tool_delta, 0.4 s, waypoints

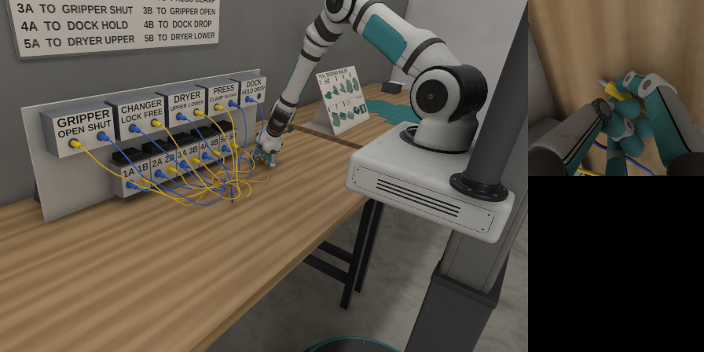R 42 576 1317, -21 87 45, -23 40 -89, 30, tips 0 29 98, 13 -5 147, 16 22 108, -8 10 147, 15 5 119. Base. Camera 593, 4 45 89, 100 -9 0

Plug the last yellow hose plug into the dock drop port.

R501501502500500500485t500499502i488507492m500500500r510492492l501500498 B500500500
